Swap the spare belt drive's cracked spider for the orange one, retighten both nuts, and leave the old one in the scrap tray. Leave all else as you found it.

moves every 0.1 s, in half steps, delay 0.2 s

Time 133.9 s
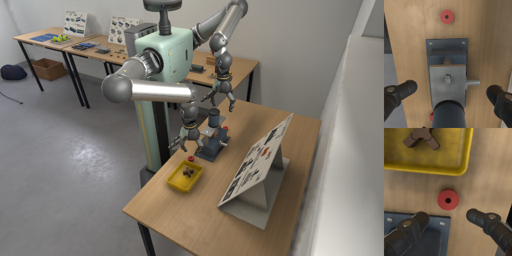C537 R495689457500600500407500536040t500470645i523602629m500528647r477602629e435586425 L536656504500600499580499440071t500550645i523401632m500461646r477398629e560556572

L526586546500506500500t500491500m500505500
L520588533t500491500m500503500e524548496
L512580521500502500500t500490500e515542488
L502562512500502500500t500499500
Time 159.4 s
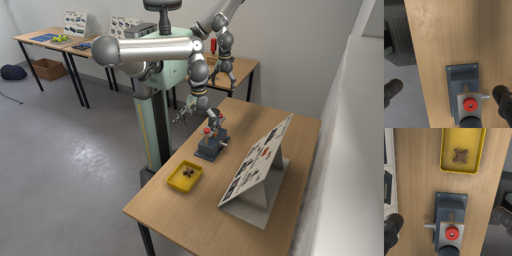C537 R504638440500600500406500535100t500441645i523601631m500558647r477602629e431558436 L537638526500600500576500435099t500559645i523398629m500442647r477401632e559542596

hold
hold
hold
hold
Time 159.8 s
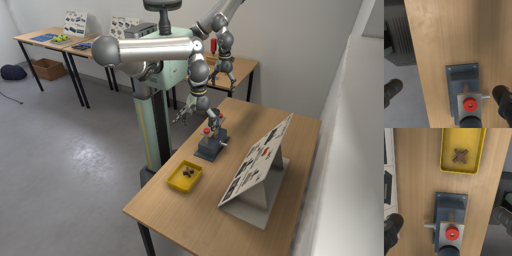C537 R504638440500600500406500535100t500441645i523601631m500558647r477602629e431558436 L537638526500600500576500435099t500559645i523398629m500442647r477401632e559542596

hold
hold
hold
hold
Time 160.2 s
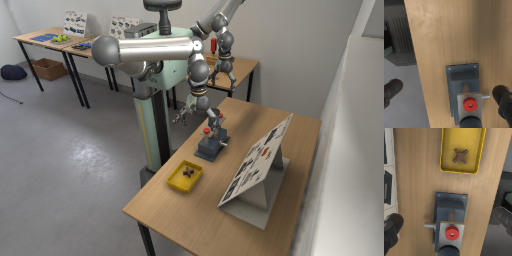C537 R504638440500600500406500535100t500441645i523601631m500558647r477602629e431558436 L537638526500600500576500435099t500559645i523398629m500442647r477401632e559542596

done
